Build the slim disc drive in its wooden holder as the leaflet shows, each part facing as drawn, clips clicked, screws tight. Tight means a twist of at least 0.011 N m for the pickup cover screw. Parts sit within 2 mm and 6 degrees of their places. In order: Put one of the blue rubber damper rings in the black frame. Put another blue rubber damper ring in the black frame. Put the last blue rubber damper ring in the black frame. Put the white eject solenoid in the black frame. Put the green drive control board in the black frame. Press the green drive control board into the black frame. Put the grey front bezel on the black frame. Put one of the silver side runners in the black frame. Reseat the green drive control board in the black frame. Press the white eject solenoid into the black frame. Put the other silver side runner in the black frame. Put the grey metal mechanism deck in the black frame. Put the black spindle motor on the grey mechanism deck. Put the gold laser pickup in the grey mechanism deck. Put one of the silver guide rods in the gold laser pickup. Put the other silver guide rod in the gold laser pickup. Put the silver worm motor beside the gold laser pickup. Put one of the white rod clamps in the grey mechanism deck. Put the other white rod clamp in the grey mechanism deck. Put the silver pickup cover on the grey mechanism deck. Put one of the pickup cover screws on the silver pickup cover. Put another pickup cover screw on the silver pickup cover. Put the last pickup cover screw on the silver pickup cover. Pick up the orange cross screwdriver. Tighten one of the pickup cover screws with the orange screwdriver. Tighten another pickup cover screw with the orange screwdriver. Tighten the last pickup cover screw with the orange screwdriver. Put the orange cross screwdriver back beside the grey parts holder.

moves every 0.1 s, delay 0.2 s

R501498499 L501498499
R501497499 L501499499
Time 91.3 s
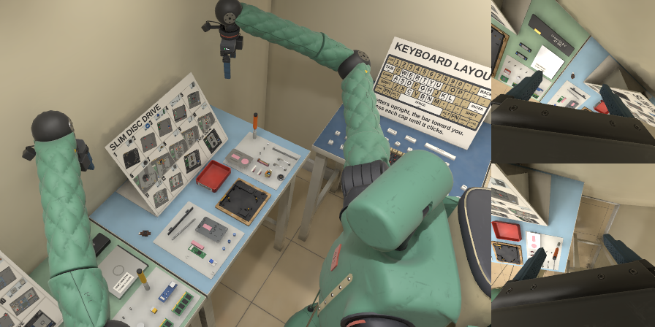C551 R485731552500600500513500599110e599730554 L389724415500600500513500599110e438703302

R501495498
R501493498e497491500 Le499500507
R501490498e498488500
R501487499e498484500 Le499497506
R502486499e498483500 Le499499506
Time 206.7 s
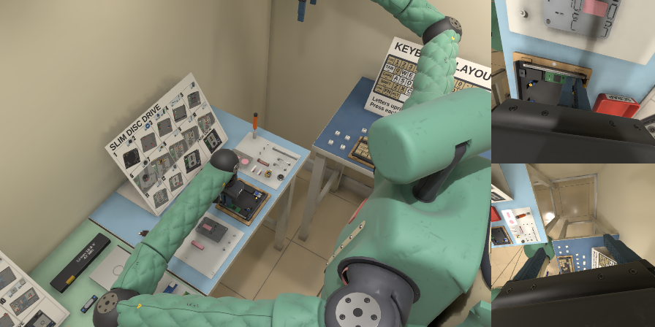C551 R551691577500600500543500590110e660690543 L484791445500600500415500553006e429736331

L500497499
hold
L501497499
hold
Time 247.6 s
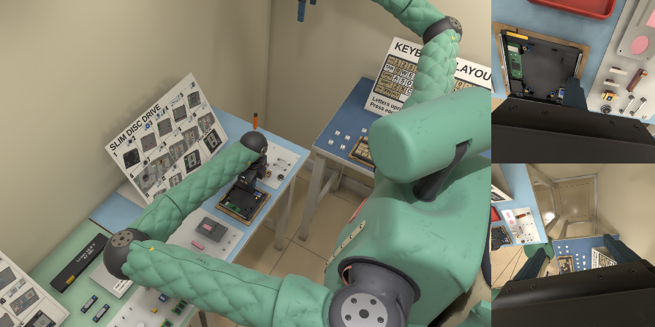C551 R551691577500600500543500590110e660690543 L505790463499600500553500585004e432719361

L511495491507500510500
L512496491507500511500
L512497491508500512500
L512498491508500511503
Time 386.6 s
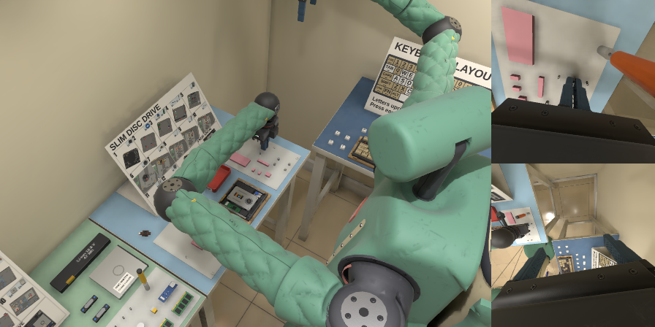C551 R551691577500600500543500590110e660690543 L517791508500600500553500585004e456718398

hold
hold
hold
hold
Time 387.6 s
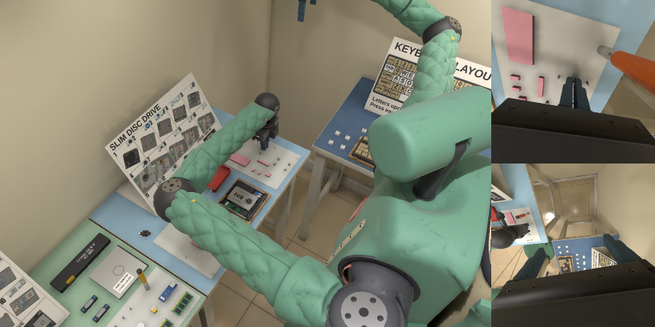C551 R551691577500600500543500590110e660690543 L517790508500600500553499585004e456718397

L498487486
L496488476
L495491469
L493493463
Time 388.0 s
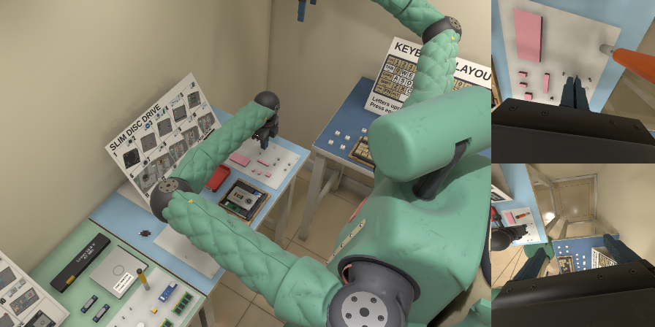C551 R551691577500600500543500590110e660690543 L516786504500600501553499585002e452716394

L492496461
L491498459
L491499458e483505473
L492499459499500500500e485505473
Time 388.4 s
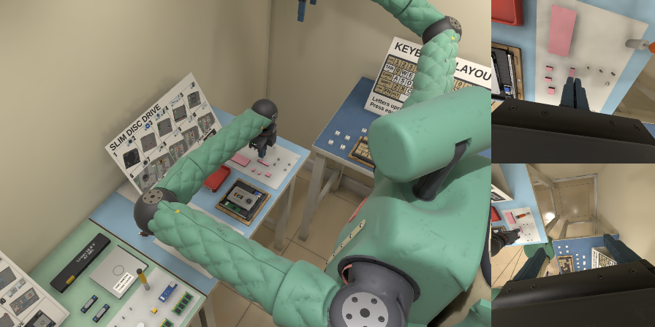C551 R551691577500600500543500590110e660690543 L513784489500600501553499585002e443715382

L492499459e485503473
L492498459e485501472
L492499459
L491498459
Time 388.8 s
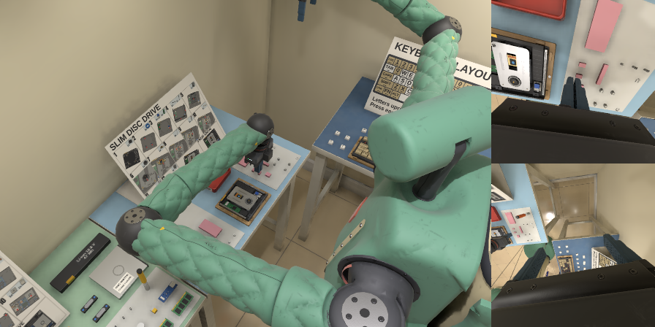C551 R551691577500600500543500590110e660690543 L510784472500600500553500585002e435715368

L491499459
L491499459
L492499461
L493501463
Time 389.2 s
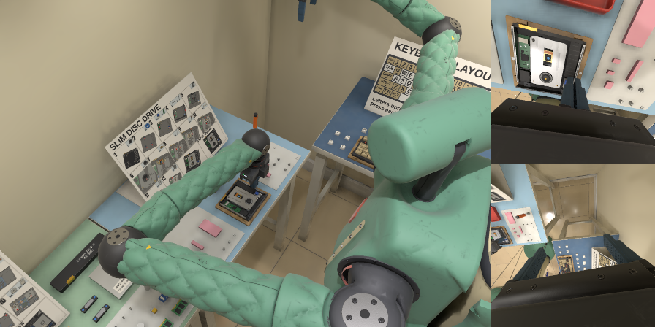C551 R551691577500600500543500590110e660690543 L506784455500600501553500585002e429714354

L494503468
L496504477
L497504486
L499504492
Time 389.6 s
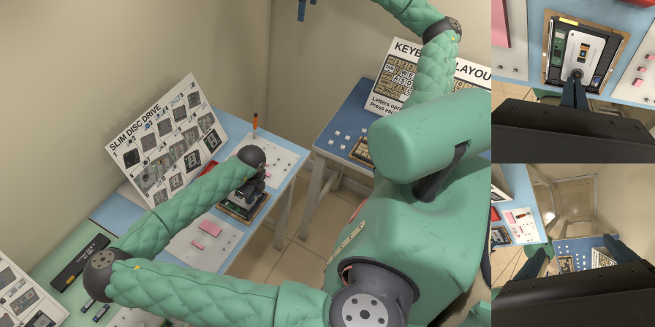C551 R551691577500600500543500590110e660690543 L503785441500600500553500585002e425715342

L500503496
hold
hold
hold
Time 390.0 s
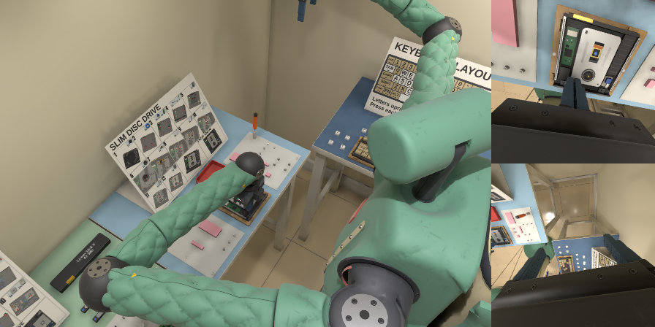C551 R551691577500600500543500590110e660690543 L502787439500600500553500585002e425715341

L501497500500500500505
L502496503500500500508
L503494510
L503492517500500500503
L506492525
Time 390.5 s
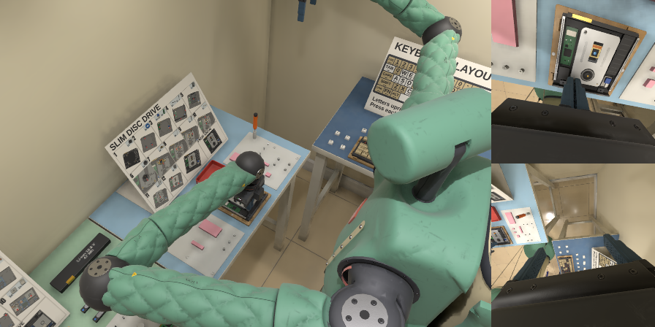C551 R551691577500600500543500590110e660690543 L503787440500600500553500585010e426715343

L508494531
L509497536
L508499538
L508499538
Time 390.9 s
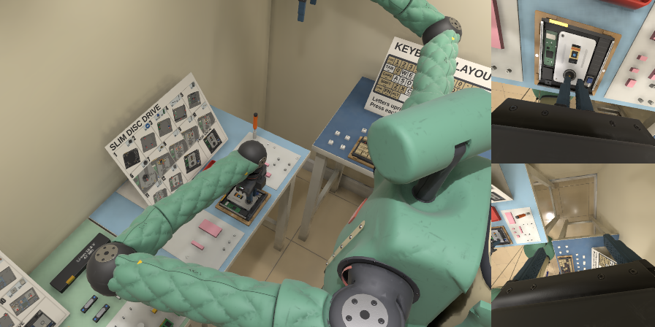C551 R551691577500600500543500590110e660690543 L505784452500600499553500585011e429714355

L508498537
L509498538
L509498539
L509498539
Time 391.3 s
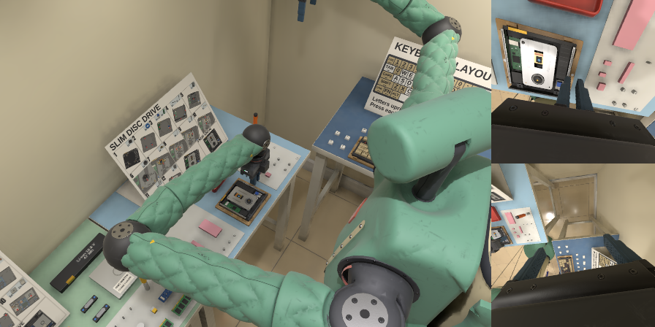C551 R551691577500600500543500590110e660690543 L508785468500600499553500585011e435715369

L509498539
L509499538
L509499538
L509500538
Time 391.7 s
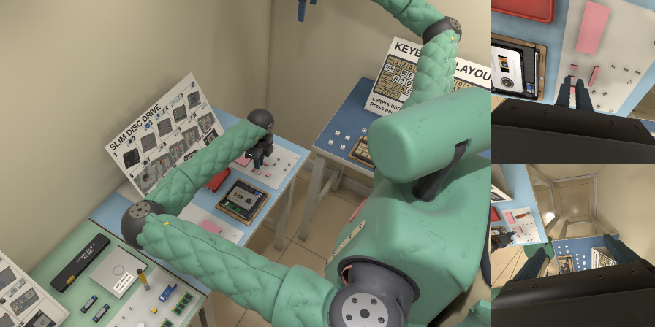C551 R551691577500600500543500590110e660690543 L512784485500600499553501585011e443715382

L509501535
L509504531
L507506525
L505507517
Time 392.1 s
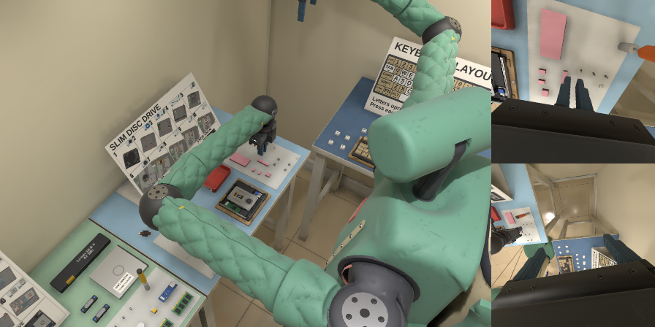C551 R551691577500600500543500590110e660690543 L515785501500600499553500585011e452715394

L503506510
L501505504
hold
L501500499
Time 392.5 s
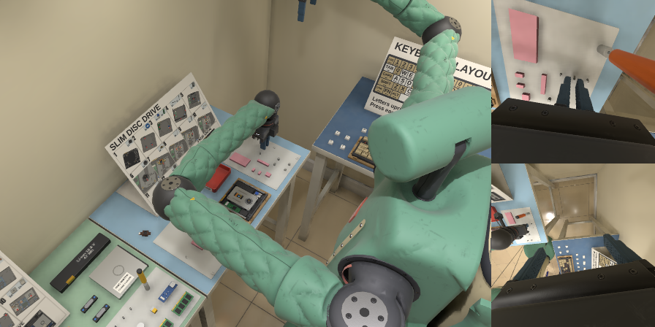C551 R551691577500600500543500590110e660690543 L517789508500600499553500585011e456717398

hold
hold
hold
L500499499
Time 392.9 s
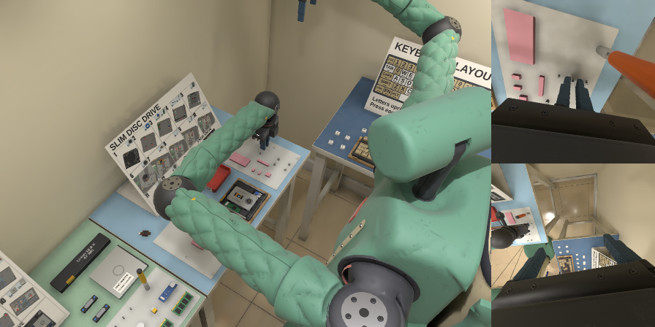C551 R551691577500600500543500590110e660690543 L517790508500600500553500585011e456717398

L500500499
L500501499
hold
hold
L501499498
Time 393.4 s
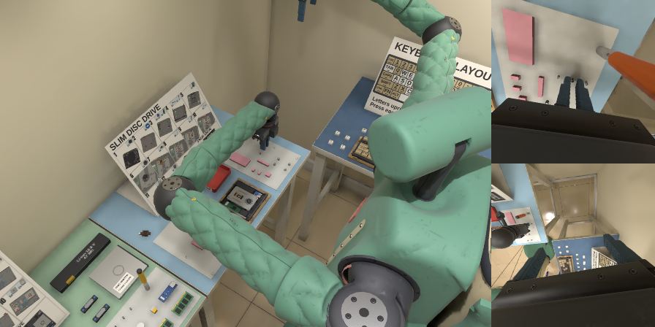C551 R551691577500600500543500590110e660690543 L517790508500600500553500585011e456718398

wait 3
L500498499
L499498498
hold
hold
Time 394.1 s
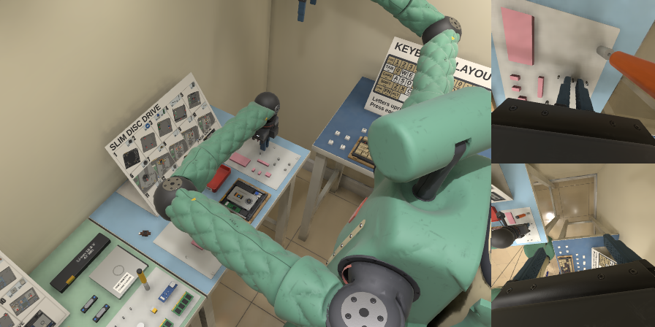C551 R551691577500600500543500590110e660690543 L517791508500600500553500585011e456718398

L501498499
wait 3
L500498499500500500497
hold
L501499499501500500506
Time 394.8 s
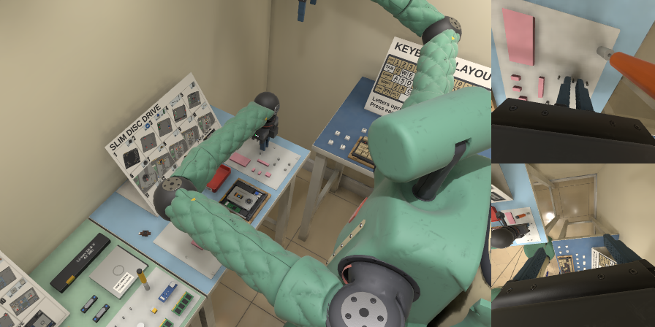C551 R551691577500600500543500590110e660690543 L517790508500600500553500585011e456718398

hold
hold
L500498498500500501497
hold
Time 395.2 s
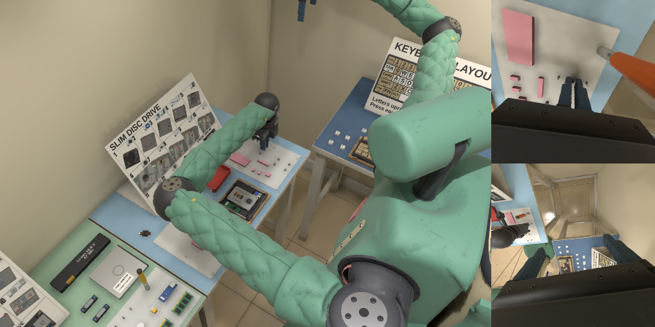C551 R551691577500600500543500590110e660690543 L517791508500600500553499585007e456718398

L500498499500500500500
hold
L500499499500500500506
hold
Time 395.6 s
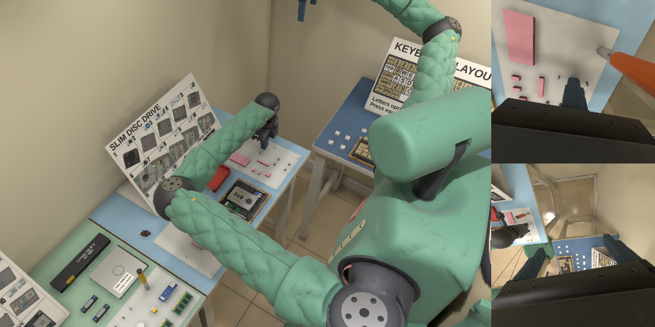C551 R551691577500600500543500590110e660690543 L517790508500600500553500585000e456717398

hold
L501498499
L501497499
L501495498
L500494498
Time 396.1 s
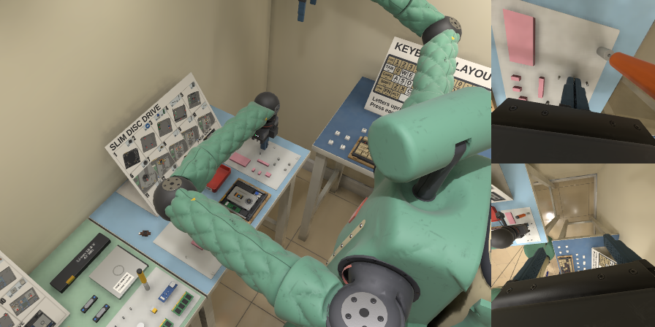C551 R551691577500600500543500590110e660690543 L517790508500600500553500585002e456717398

hold
L500497499
hold
L501498499
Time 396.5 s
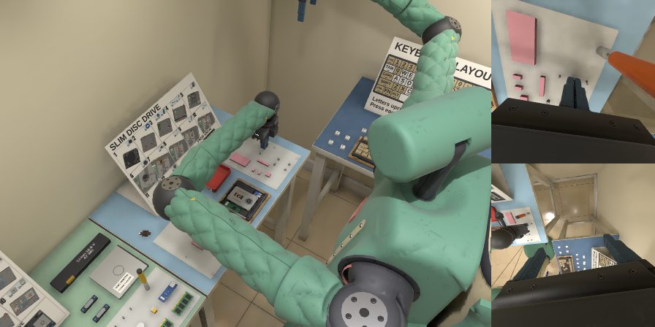C551 R551691577500600500543500590110e660690543 L517789508500600500553500585002e456717398

Le506507504
hold
hold
hold
L500499498500500500508
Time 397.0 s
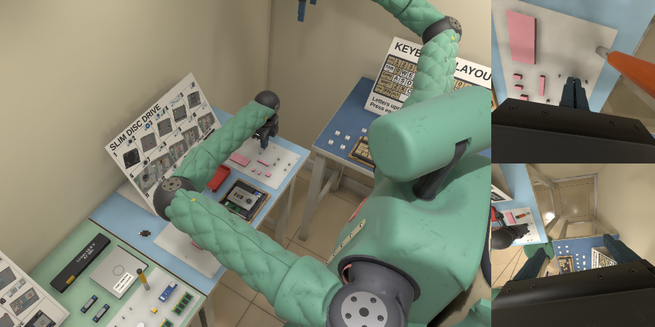C551 R551691577500600500543500590110e660690543 L517789508500600500553500585002e456718398

hold
L501498499
L501498499
hold
hold
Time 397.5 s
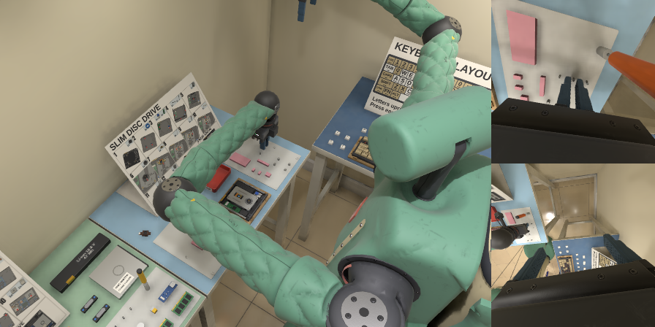C551 R551691577500600500543500590110e660690543 L517789508500600500553500585010e456718398

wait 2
L501500499
L502501499
L501502499
L500501499
L500500498
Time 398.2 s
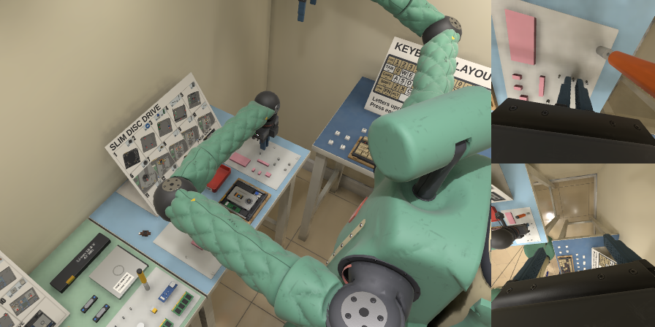C551 R551691577500600500543500590110e660690543 L517790508500600500553500585010e456718398

L501500498
hold
hold
hold
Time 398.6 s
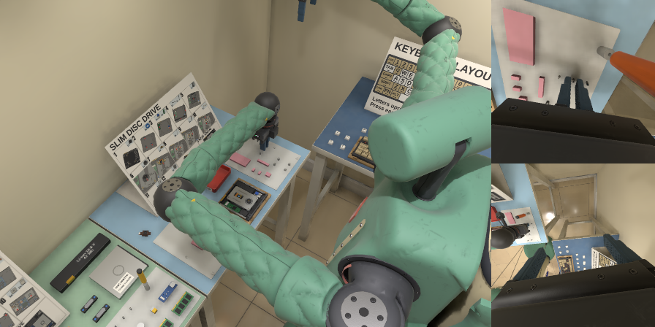C551 R551691577500600500543500590110e660690543 L517791508500600500553500585010e456718398

hold
hold
L500498499500500500490
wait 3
L501497499
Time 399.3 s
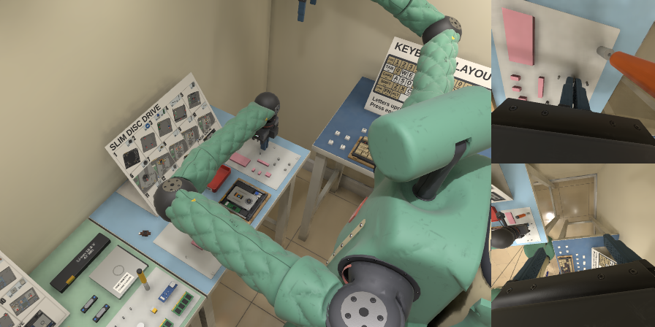C551 R551691577500600500543500590110e660690543 L517791508500600500553500585004e456718398

L501493499
L501488498
L501489498
L501492498
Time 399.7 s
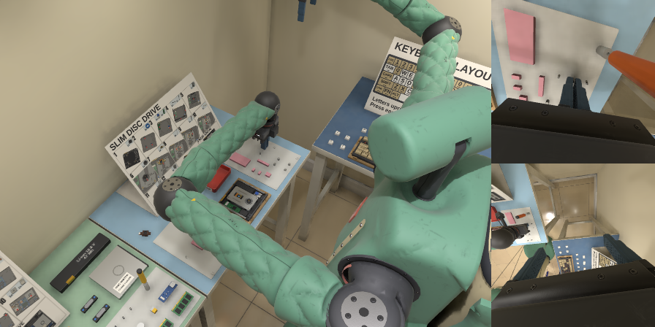C551 R551691577500600500543500590110e660690543 L517789508500600500553500585004e456718398

hold
hold
hold
L500497497
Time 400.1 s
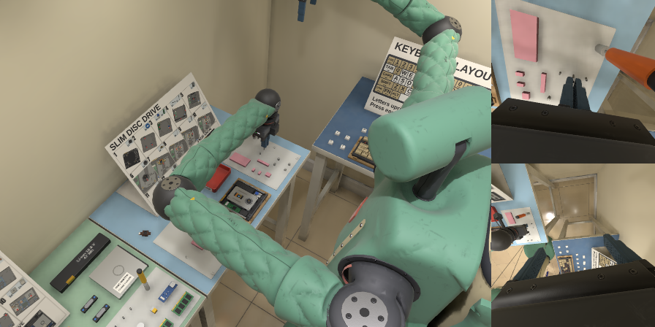C551 R551691577500600500543500590110e660690543 L517787508500600500553500585004e456716398

L499496494
L497495487
L496496480
L494496472
L494496467
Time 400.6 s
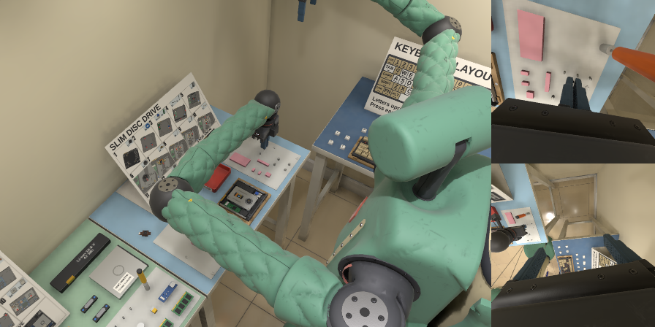C551 R551691577500600500543500590110e660690543 L516786503500600500553500585004e452716394

L492497464
L492498462
L492499460
L492499461
